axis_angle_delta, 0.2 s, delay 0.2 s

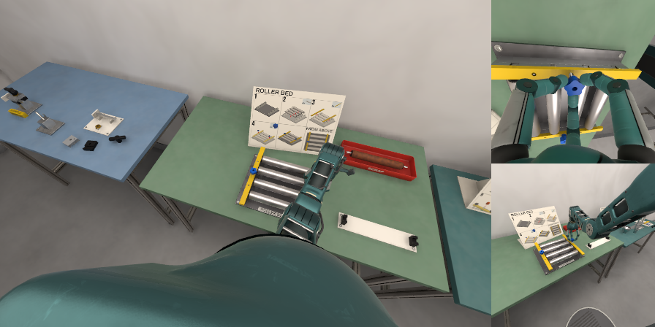R 578 -92 99, -18 6 -98, -92 35 19, 24, tips 0 -18 151, 18 10 152, -19 11 151. Base. Camera 96 27 861, 52 21 -83, 37 -93 0

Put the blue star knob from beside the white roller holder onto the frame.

position: -0.1 0.0 -1.3; rotation: -0.93 -0.36 0.00 0.5; gripper: 2.6; thumb: 0.0 3.1 -2.1; index: -4.2 -2.2 -3.7; middle: 4.2 -2.2 -3.5
base: 0.0 0.0 0.0
